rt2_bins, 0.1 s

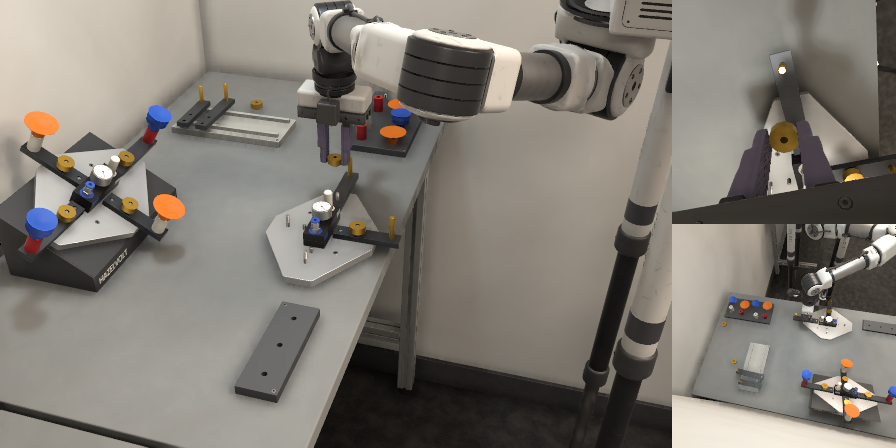R 624 15 952, 0 -1 -100, -100 -1 0, 25. Base. Camera 289 1085 1573, 25 -79 -56, -96 -29 -1

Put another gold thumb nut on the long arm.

0 125 134 122 127 128 143 255 128 128 128
